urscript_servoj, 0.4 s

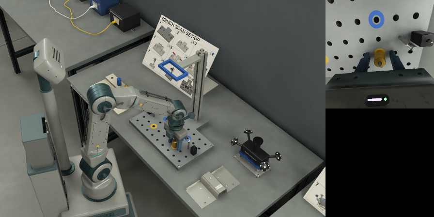R joints -24 4 -20 120 2 57 -19, 434 31 35, 0 0 -100, 37 -93 0, 50. Torso joints 272. Base. Camera 4 -1141 1504, 21 68 -70, 96 -28 2
servoj([-0.4246, 0.0672, -0.3573, 2.0893, 0.0285, 0.9904, -0.3299])
rq_move(138)
set_torso([0.272])
set_base([0.000, 0.000, 0.0000])

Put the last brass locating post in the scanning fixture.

servoj([-0.4308, 0.0049, -0.3431, 1.9912, 0.0023, 1.1448, -0.2956])
set_base([0.000, 0.000, -0.0005])
